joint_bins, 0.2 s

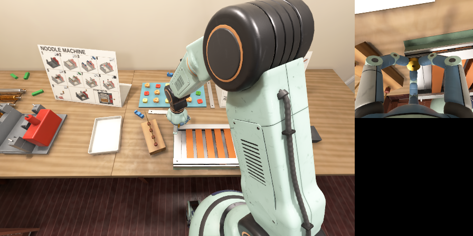R joints -27 34 113 -4 30 160, 405 211 46, 0 0 -100, -63 -78 0, 24, tips 0 -20 132, 17 10 132, -18 9 133. Torso joints 321. Base. Head 0 57. Camera 37 210 696, 54 0 -84, 0 -100 0

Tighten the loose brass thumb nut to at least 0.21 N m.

128 128 128 128 128 50 57 128 124 128 132 130 128 124 130 128 128 128 128 128 128 128
